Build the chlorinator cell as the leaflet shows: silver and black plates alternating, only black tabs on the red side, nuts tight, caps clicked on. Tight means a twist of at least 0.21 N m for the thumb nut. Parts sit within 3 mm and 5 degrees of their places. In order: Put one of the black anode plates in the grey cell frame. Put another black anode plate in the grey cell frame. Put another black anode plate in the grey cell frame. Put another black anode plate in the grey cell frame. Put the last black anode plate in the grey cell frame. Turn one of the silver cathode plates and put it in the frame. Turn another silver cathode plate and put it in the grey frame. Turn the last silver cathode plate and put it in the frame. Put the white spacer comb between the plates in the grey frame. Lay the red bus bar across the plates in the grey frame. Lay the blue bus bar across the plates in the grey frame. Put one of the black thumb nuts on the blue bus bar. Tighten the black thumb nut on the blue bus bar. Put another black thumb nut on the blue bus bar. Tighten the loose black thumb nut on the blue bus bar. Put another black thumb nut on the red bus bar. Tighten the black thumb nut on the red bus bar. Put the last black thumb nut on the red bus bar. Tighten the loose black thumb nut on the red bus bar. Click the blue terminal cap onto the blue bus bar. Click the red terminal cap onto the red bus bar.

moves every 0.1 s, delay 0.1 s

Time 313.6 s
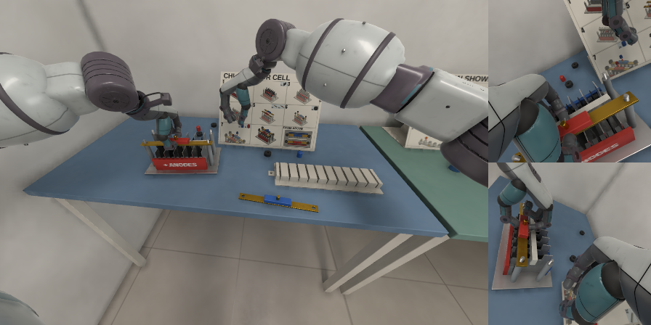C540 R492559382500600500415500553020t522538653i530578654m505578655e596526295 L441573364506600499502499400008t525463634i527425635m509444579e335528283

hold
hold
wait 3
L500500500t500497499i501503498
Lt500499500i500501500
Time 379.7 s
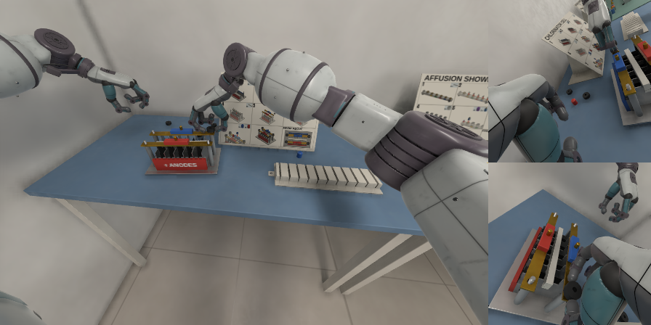C540 R468571382500600500402500520017t520533633i530585635m509555590e574537304 L390561408513599506409514461018t525468634i525415635m509445592e339518288

Rt502505500i497495500
Rt501504500
Rt500500501i500495500
Rt500499500i500499500
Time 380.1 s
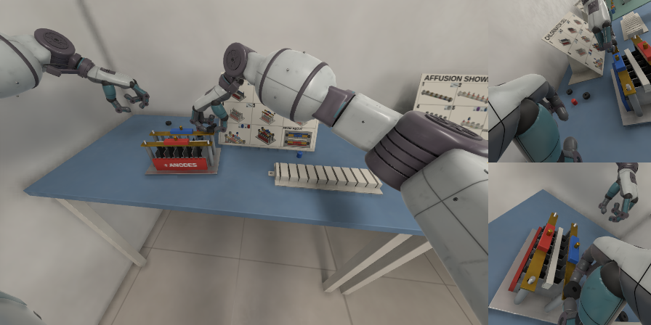C540 R468571382500600500402500520014t524534633i526581636m509555593e574538304 L390561408513599506409514461018t525468634i525415635m509445592e339518288

Rt500501499i500498498m500500499
Rt501503498i501497498m500499496
hold
Rm500500496
Rt500502500m500500496
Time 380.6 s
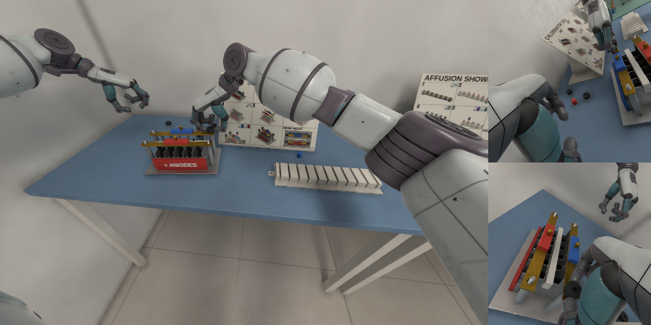C540 R468571382500600500402500520013t524534633i526581635m509554590e574538304 L390561408513599506409514461018t525468634i525415635m509445592e339518288

Rm500500496
Rm500500496
hold
hold
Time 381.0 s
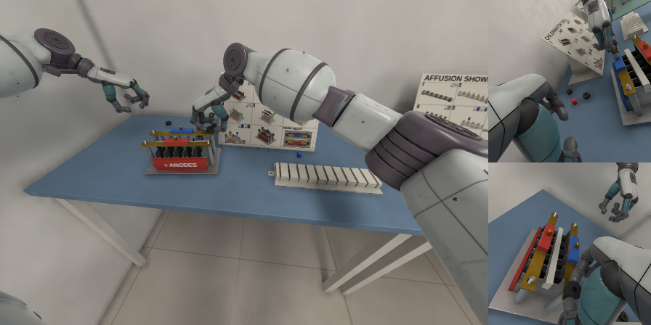C540 R468571382500600500402500520013t524534633i526581635m509554585e574538304 L390561408513599506409514461018t525468634i525415635m509445592e339518288

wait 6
Rt500503499m500500501
Rt500499500i500504500m500500503
Rt499497500i501505500m500500504
Rt495498500i506503500m500500504
Rt488500500i511499500m500500503
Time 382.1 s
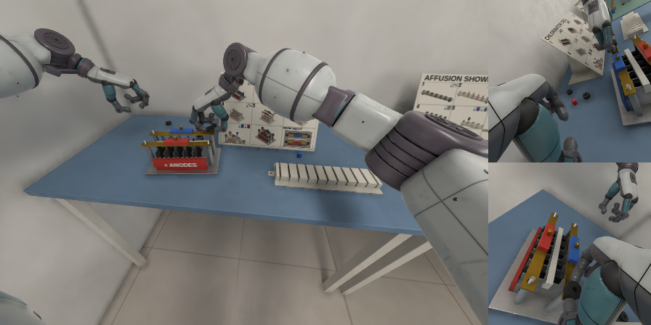C540 R468571382500600500402500520016t523533633i527584635m509554587e574538304 L390561408513599506409514461018t525468634i525415635m509445592e339518288

Rt484504500i514494500m500500503
Rt487506500i510493500
Rt495506500i505493500
Rt502507500i499493499m500501501
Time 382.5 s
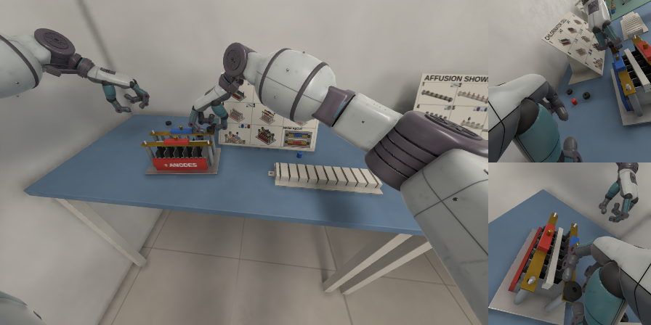C540 R468571382500600500402500520009t507537633i542579635m509554590e574537304 L390561408513599506409514461018t525468634i525415635m509445592e339518288

Rt505508499i496493498m500501501
Rt506505499
Ri497497499m500500501
Rt506502499i496498499
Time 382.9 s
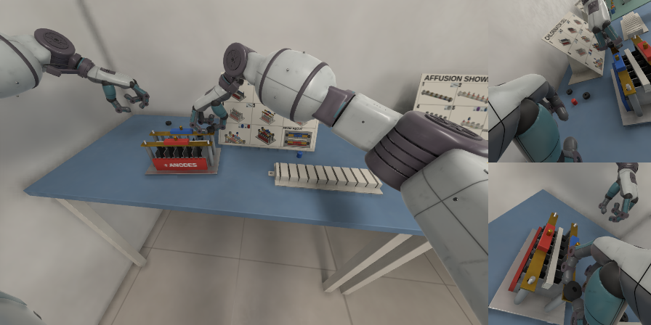C540 R468571382500600500402500520003t510541633i540574635m509555591e574537304 L390561408513599506409514461018t525468634i525415635m509445592e339518288

Rt507501499i495499499m500500501
Rt508501498i493499498
Rt509501498i493499498
Rt509502498i493498498
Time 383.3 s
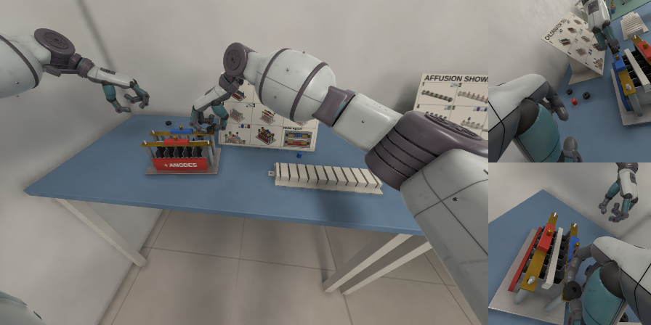C540 R468571382500600500402500520008t515538633i535577635m509555592e574537304 L390561408513599506409514461018t525468634i525415635m509445592e339518288

Rt509503498i494497498
Rt508503498
Rt504498500i497501500
Rt502497500i499504500
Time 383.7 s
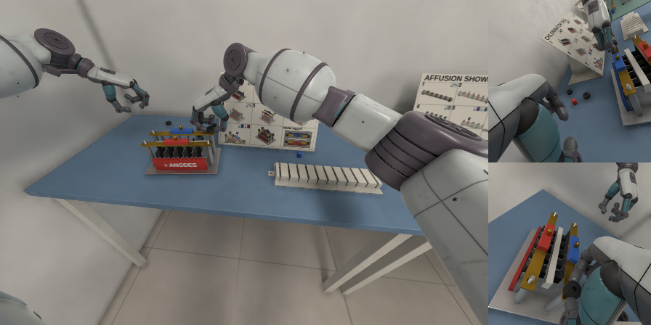C540 R468572382500600500402500520011t523536633i527580635m509555592e574538304 L390561408513599506409514461018t525468634i525415635m509445592e339518288

Rt501496499i500505500m500500501
Rt497498499i504504500
Rt490500500i509500500
Rt485503500i514496500
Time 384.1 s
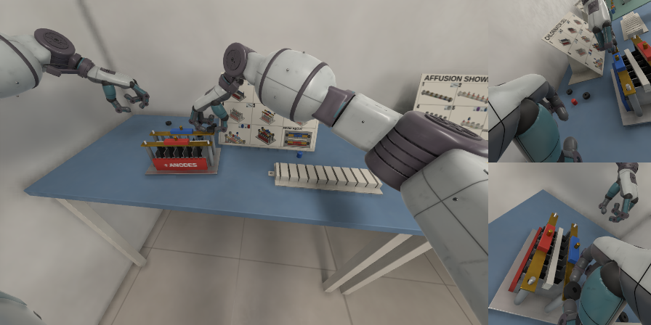C540 R468571382500600500402500520018t522532633i529585635m509555593e574538304 L390561408513599506409514461018t525468634i525415635m509445592e339518288

Rt485505500i513493500
Rt492506500i507493500
Rt499507500i500493499
Rt504508499i496493498
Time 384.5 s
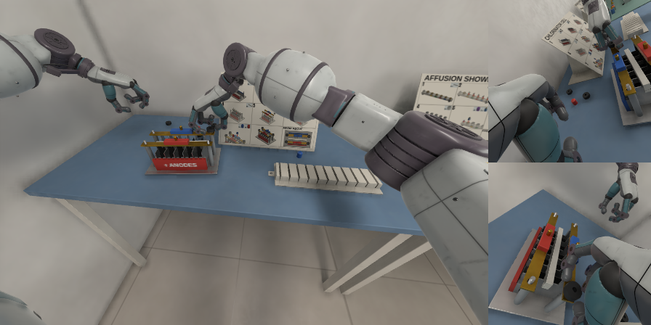C540 R468571382500600500402500520008t507538633i543577635m509555593e574538304 L390561408513599506409514461018t525468634i525415635m509445592e339518288

R500501500t505507499i495493498
Rt505504499i497496499
Rt506502499i497498499
Rt507501499i496498499
Rt508501499i494499498
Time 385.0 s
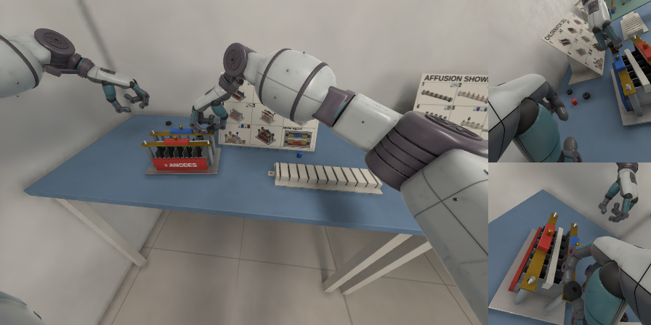C540 R468571382500600500402500520003t510541633i540574635m509555593e574538304 L390561408513599506409514461018t525468634i525415635m509445592e339518288

Rt509501499i493499498
Rt510502498i493499498
Rt510503498i494498498
Rt509503498i495497498
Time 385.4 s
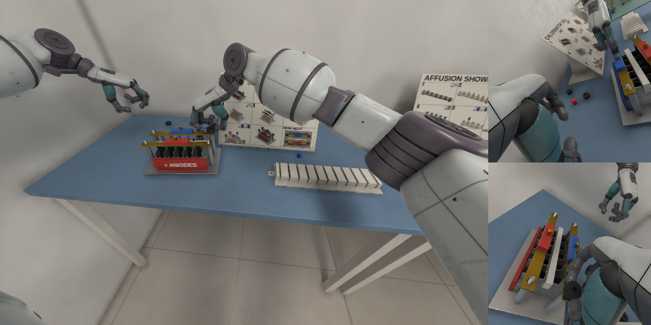C540 R468572382500600500402500520009t516537633i532579635m509555593e574538304 L390561408513599506409514461018t525468634i525415635m509445592e339518288

hold
Rt503497500i498502500
Rt502496500i500505501
Rt500496500i502504501
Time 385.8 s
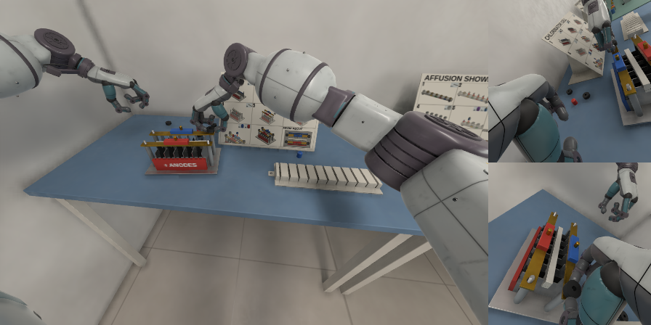C540 R468572382500600500402500520012t523535633i527581635m509555593e574538304 L390561408513599506409514461018t525468634i525415635m509445592e339518288

Rt494499500i507502500
Rt487502500i512497500
Rt484505500i514494500
Rt488506500i509493500
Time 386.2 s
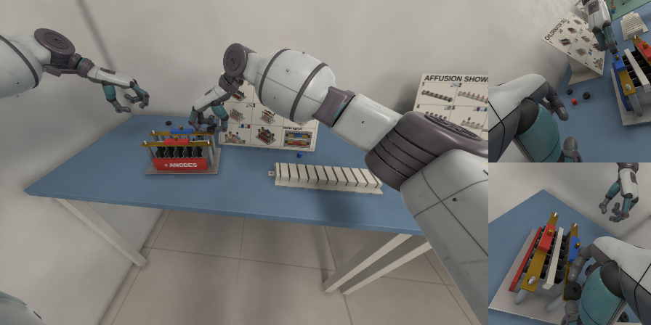C540 R468572382500600500402500520017t517533633i534584635m509555593e574538304 L390561408513599506409514461018t525468634i525415635m509445592e340518288

Rt496506499i503493499
Rt503507499i498493498
Rt506508499i496493498
Rt505505500i496495499
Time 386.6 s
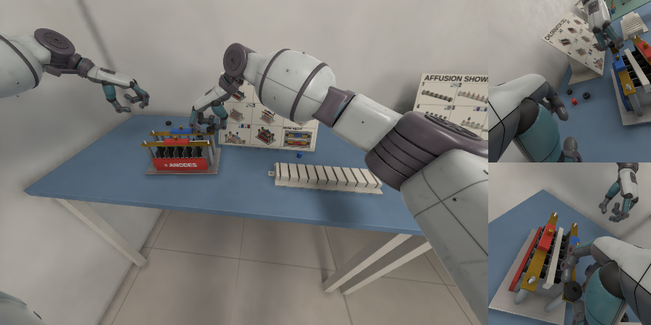C540 R468572382500600500402500520005t508540633i542575635m509555593e574538304 L390561408513599506409514461018t525468634i525415635m509445592e339518288

Rt505503499i496497499
Rt506502499i495498499
Rt508501498i494498498
Rt509501499i493499498
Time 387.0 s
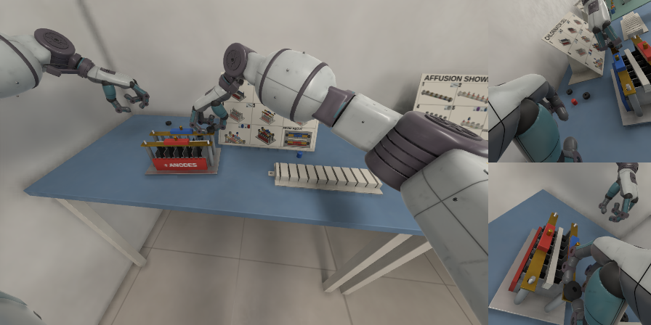C540 R468572382500600500402500520005t510540633i539575635m509555593e574538304 L390561408513599506409514461018t525468634i525415635m509445592e339518288

Rt510502498i493498498
Rt510503498i494498498
Rt509503498i495497498
Rt507503498i496496498
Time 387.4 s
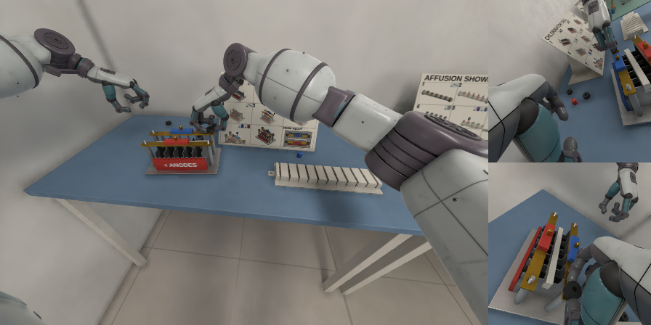C540 R468572382500600500402500520010t519537634i531580635m509555593e574538304 L390561408513599506409514461018t525468634i525415635m509445592e339518288

Rt503498500i497501500
Rt502497500i499504500
Rt500496500i500505500
Rt496498500i505503500
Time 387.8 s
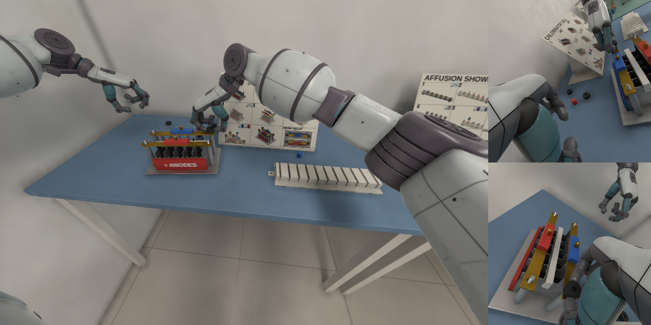C540 R468572382500600500402500520014t524534634i526582635m509555593e574538304 L390561408513599506409514461018t525468634i525415635m509445592e339518288

Rt489500500i510499500
Rt485504500i515495500
Rt486505500i512494500
Rt493506499i506494499
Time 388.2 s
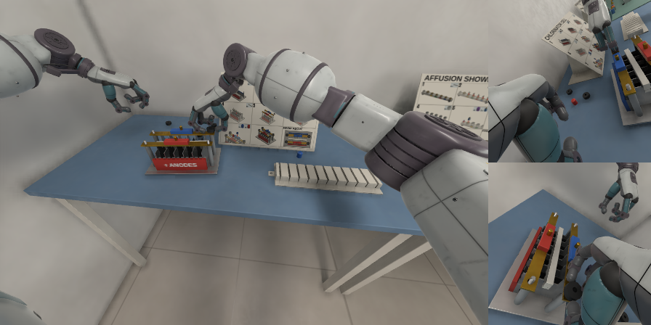C540 R468572382500600500402500520015t514533634i537583635m509555593e574538304 L390561408513599506409514461018t525468634i525415635m509445592e340518288

Rt500507499i499493499
Rt505508499i496492498
Rt506506500i496494499
Ri497497499
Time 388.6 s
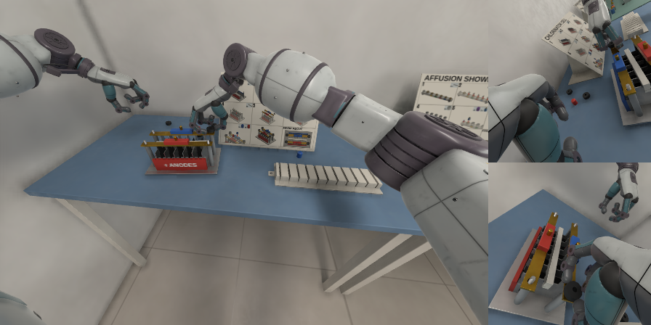C540 R468572382500600500402500520003t508541633i541574634m509555593e574538304 L390561408513599506409514461018t525468634i525415635m509445592e339518288

Rt505502499i496498499
Rt507501498i495498498
Rt508500498i494499498
Rt509501498i493499498
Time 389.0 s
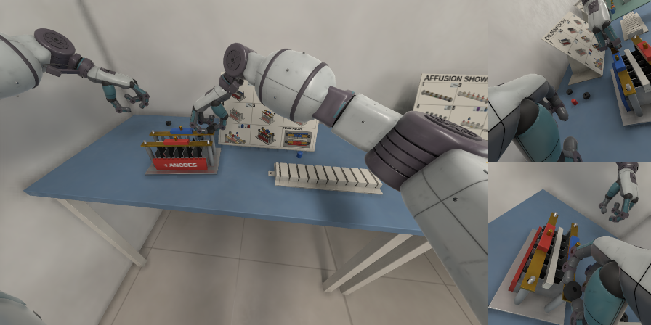C540 R468572382500600500402500520005t511540633i538575635m509555593e574538304 L390561408513599506409514461018t525468634i525415635m509445592e339518288

Rt510502499i493499499
Rt510502499i494498499
Ri495496498
Rt504498500i496501500
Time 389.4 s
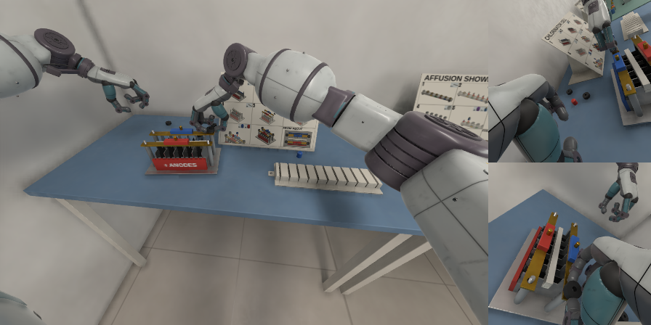C540 R468572382500600500402500520010t520537634i530580635m509555593e574538304 L390561408513599506409514461018t525468634i525415635m509445592e339518288

Rt502497499i498503500
Rt502497499i500505500
Rt498498500i503504500
Rt492499500i508501500
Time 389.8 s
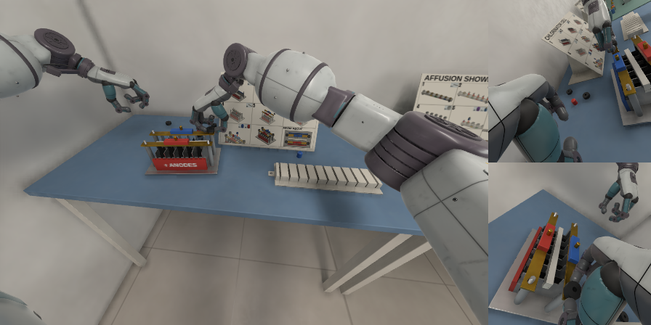C540 R468572382500600500402500520015t524533633i526583635m509555593e574538304 L390561408513599506409514461018t525468634i525415635m509445592e339518288

Rt486502500i513497500
Rt485505500i514494500
Rt490506500i508493500
Rt497507500i502493499
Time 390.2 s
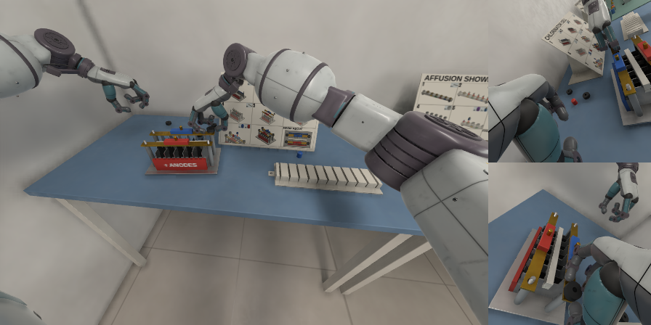C540 R468572382500600500402500520014t511534633i539582635m509555593e574538304 L390561408513599506409514461018t525468634i525415635m509445592e339518288

Rt503508499i497492498
Rt506507499i496493498
Rt506504499
Rt505502499i496497499
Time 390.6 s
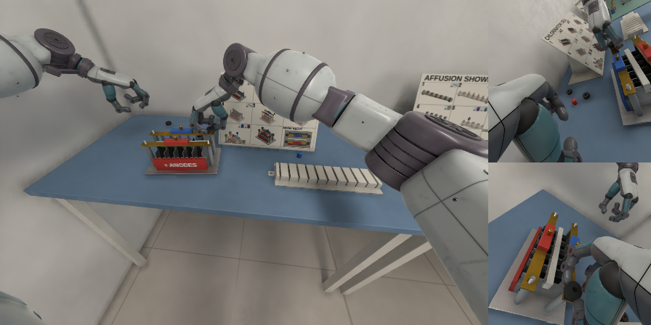C540 R468572382500600500402500520003t509542633i541574634m509555593e574538304 L390561408513599506409514461018t525468634i525415635m509445592e339518288

Rt506501499i495498499
Rt508501499i494499499
Rt509501498i493499498
Rt510502498i493499498
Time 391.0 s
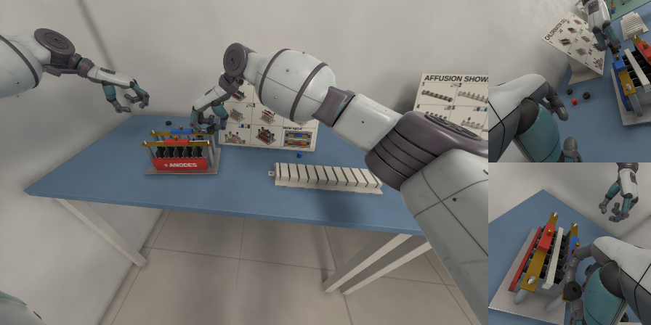C540 R468572382500600500402500520006t512539634i537576635m509555593e574538304 L390561408513599506409514461018t525468634i525415635m509445592e340518288

Rt510503498i494498498
Rt509503498i495497498
Rt507503498i496496498
Rt504498500i498502500
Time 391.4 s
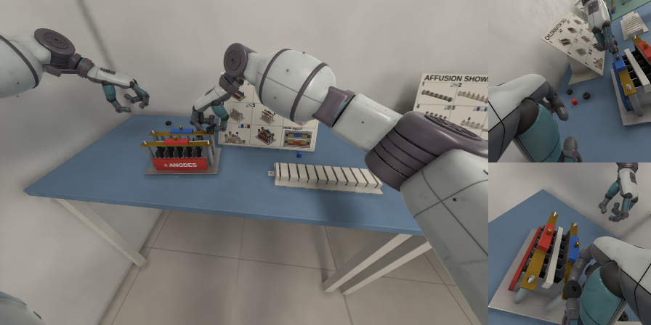C540 R468572382500600500402500520011t521536634i529580635m509555593e574538304 L390561408513599506409514461018t525468634i525415635m509445592e339518288

Rt502497499i499504500
Rt500497499i501504500
Rt495498500i506502500
Rt488501500i512498500
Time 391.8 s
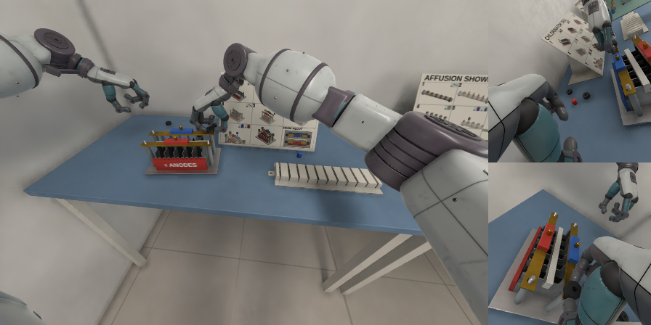C540 R468572382500600500402500520016t524533633i526584635m509555593e574538304 L390561408513599506409514461018t525468634i525415635m509445592e339518288

Rt485504500i515495500
Rt487506500i510493500
Rt494506500i504494500
Rt501507500i498493499
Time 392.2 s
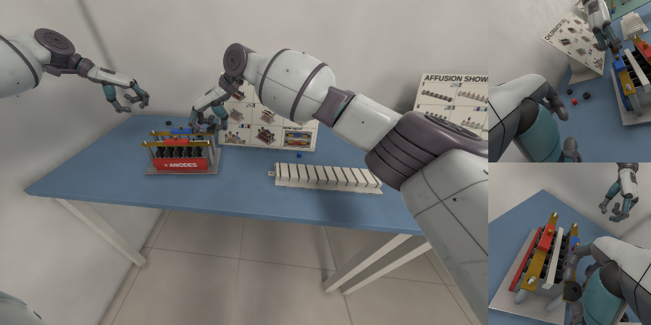C540 R468572382500600500402500520012t508536633i542580635m509555593e574538304 L390561408513599506409514461018t525468634i525415635m509445592e339518288

Rt505508499i496493498
Rt506505499
Ri497497499
Rt506502499i496497499
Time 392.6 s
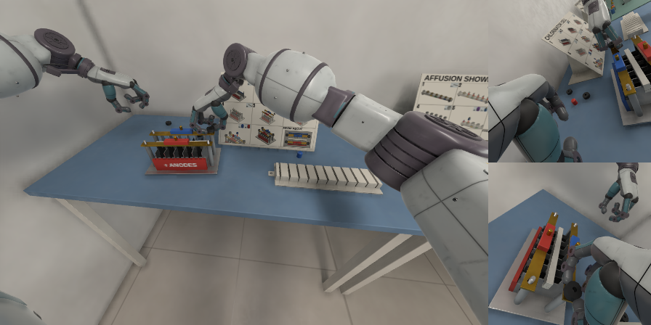C540 R468572382500600500402500520003t509541633i540574635m509555593e574538304 L390561408513599506409514461018t525468634i525415635m509445592e339518288

Rt507501499i494498499
Rt509501498i494499498
Rt510501498i493499498
Rt510502498i494498498
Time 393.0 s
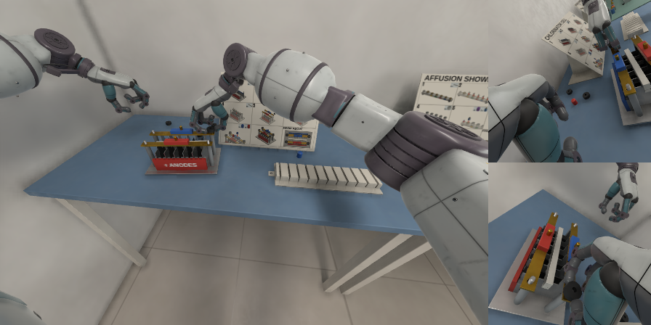C540 R468572382500600500402500520008t513538634i536577635m509555593e574538304 L390561408513599506409514461018t525468634i525415635m509445592e340518288

Rt509503498i494497498
Rt507503498i495496498
Rt504498500i497501500
Rt502497500i499504500
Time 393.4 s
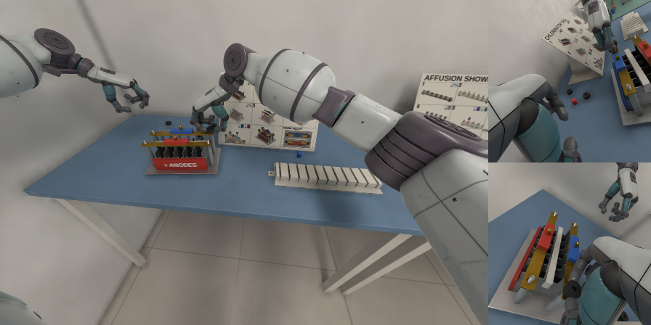C540 R468572382500600500402500520011t522536633i528580635m509555593e574538304 L390561408513599506409514461018t525468634i525415635m509445592e339518288

Rt501496500i500505500
Rt497498500i503504500
Rt490500500i509500500
Rt485503500i514496500
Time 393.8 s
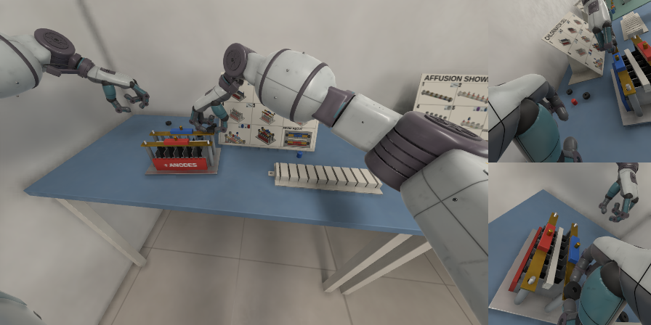C540 R468572382500600500402500520017t523532634i527585635m509555593e574538304 L390561408513599506409514461018t525468634i525415635m509445592e339518288

Rt485505500i513493500
Rt492506500i507493500
Rt499507499i500493499
Rt504508498i496493498
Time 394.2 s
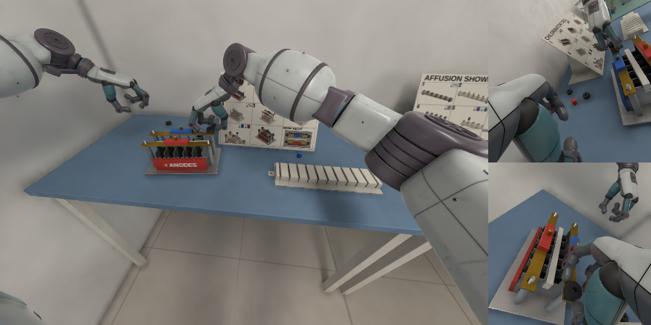C540 R468572382500600500402500520010t507537634i543579635m509555593e574538304 L390561408513599506409514461018t525468634i525415635m509445592e339518288

Rt506507498i496493498
Rt505503500i497496499
Rt505502500i496498499
Rt506501499i495499498
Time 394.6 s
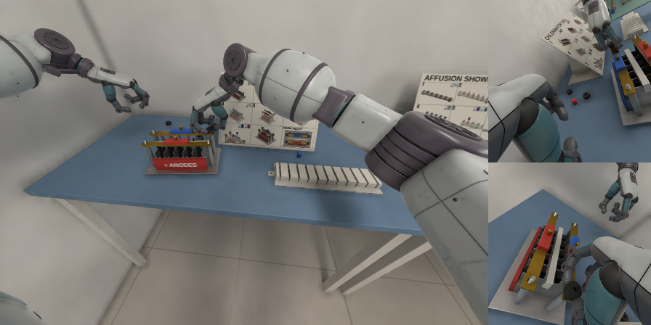C540 R468572382500600500402500520002t510542633i540574635m509555593e574538304 L390561408513599506409514461018t525468634i525415635m509445592e339518288

Rt508501498i494499498
Rt509501498i494499498
Rt510501498i494498498
Rt510502499i494498499
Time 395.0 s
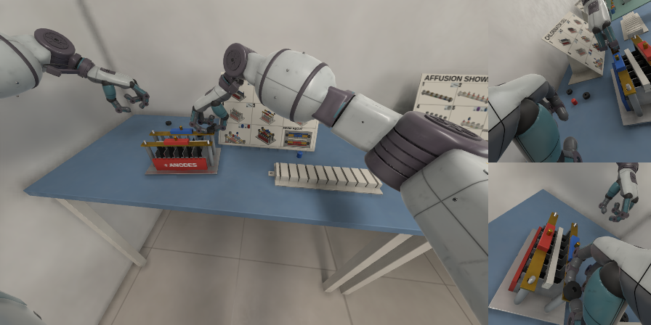C540 R468572382500600500402500520008t514538633i534577635m509555593e574538304 L390561408513599506409514461018t525468634i525415635m509445592e339518288

Rt509503499i495497499
Ri496496498
Rt503498500i498503500
Rt501496499i499505500
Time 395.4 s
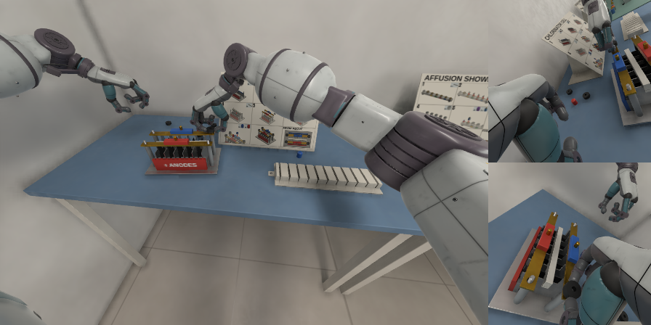C540 R468572382500600500402500520012t523536634i527580635m509555593e574538304 L390561408513599506409514461018t525468634i525415635m509445592e339518288

Rt499497499i502505500
Rt493499500i507502500
Rt487502500i512497500
Rt484505500i514494500
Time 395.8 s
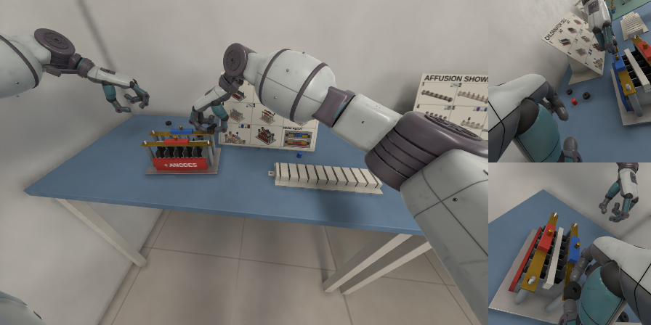C540 R468572382500600500402500520017t522532633i529585635m509555593e574538304 L390561408513599506409514461018t525468634i525415635m509445592e339518288

Rt489506500i510493500
Rt496506500i503493500
Rt503507499i498493498
Rt505507499i495493498
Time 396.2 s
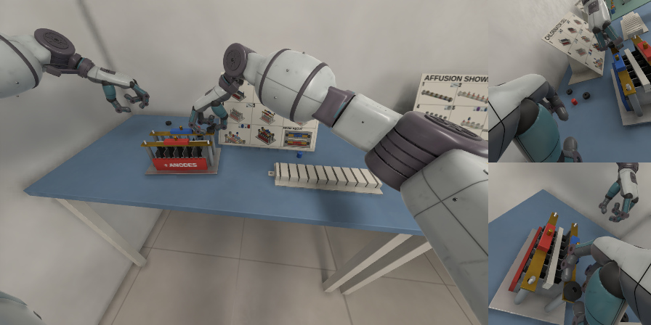C540 R468572382500600500402500520008t506538633i543577635m509555593e574538304 L390561408513599506409514461018t525468634i525415635m509445592e339518288

Rt505505499
Rt505503499i496497499
Rt506502499i496498499
Rt508501499i495498498
